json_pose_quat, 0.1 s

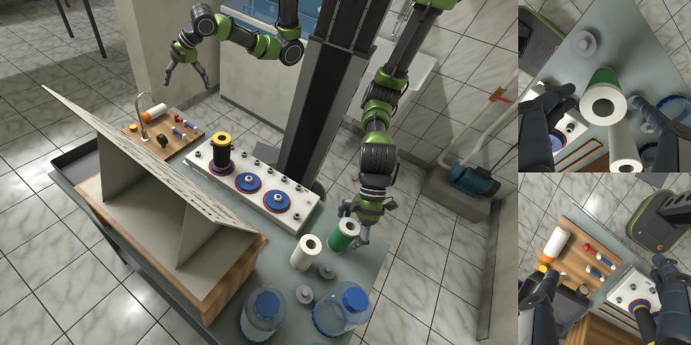R 319 -419 203, 0 0 -100, -61 79 0, 126, tips 0 -75 145, 12 74 146, -12 74 146. L 489 318 112, 0 0 -100, 82 57 0, 82, tips 0 51 145, 12 -49 146, -12 -49 146. Base. Camera 971 207 750, -60 -25 -76, -51 85 12
{"right": {"position": [0.319, -0.419, 0.203], "rotation": [0.002, 0.324, -0.946, 0.000], "gripper": 0.126, "thumb": [0.000, -0.075, 0.145], "index": [0.012, 0.074, 0.146], "middle": [-0.012, 0.074, 0.146]}, "left": {"position": [0.489, 0.318, 0.112], "rotation": [0.001, 0.463, 0.886, -0.002], "gripper": 0.082, "thumb": [0.000, 0.051, 0.145], "index": [0.012, -0.049, 0.146], "middle": [-0.012, -0.049, 0.146]}, "base": [0.000, 0.000, 0.000]}

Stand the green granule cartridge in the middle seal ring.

{"left": {"gripper": 0.079, "thumb": [0.000, 0.046, 0.145], "index": [0.012, -0.044, 0.146], "middle": [-0.012, -0.045, 0.146]}}
